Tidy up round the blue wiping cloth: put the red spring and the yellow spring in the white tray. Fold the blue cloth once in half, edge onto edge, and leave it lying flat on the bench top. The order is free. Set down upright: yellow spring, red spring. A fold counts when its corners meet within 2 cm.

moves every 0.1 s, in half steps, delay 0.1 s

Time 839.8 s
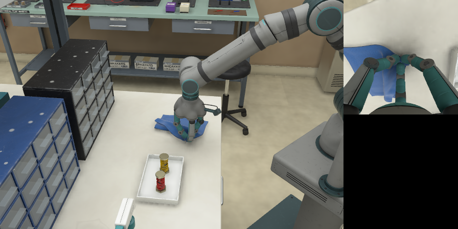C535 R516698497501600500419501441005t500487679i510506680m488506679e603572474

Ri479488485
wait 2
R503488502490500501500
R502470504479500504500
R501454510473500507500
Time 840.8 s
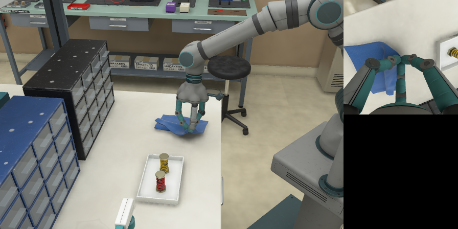C535 R517687501495597475420481443004t500489679i510506680m489507679e606570480

R513502556473500507500
R514508548479500504500
R510508534486500504500
R506506517
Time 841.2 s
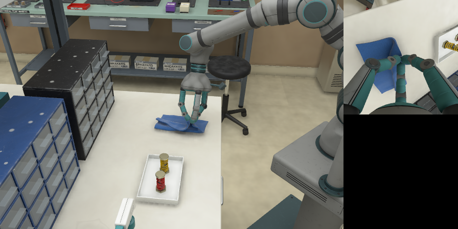C535 R520686512490589456421466449004t500489679i510507680m489507679e604573491

R501502505497500501500
R500500500
R500500500
hold
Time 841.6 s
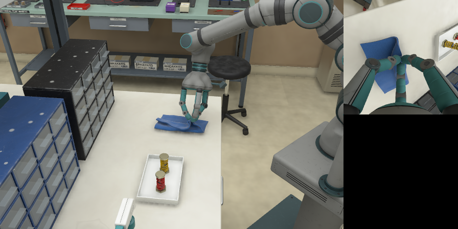C535 R520687514489588453421463450004t500490679i510507680m489507679e603574493

R504500505497500501500
R512500514489500503500
R519500523484500504500
R522500525481500505500
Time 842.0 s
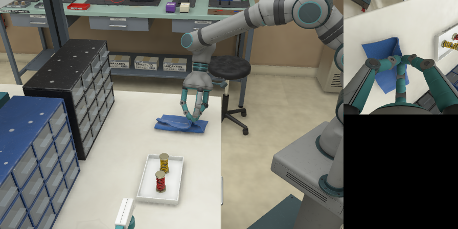C535 R522687515488586450422461451004t500490678i510507680m489506679e603575495

R519500518484500504500
R509498508
R502498501
hold
